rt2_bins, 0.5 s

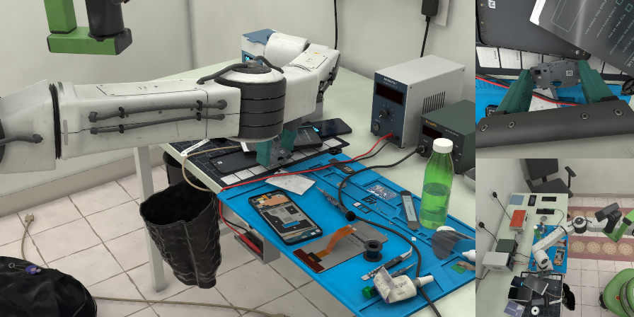R 595 585 760, -11 13 -98, 51 86 6, 68. Camera 783 -517 1362, -21 85 -48, 98 22 -4

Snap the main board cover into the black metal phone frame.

0 129 109 140 122 125 118 76
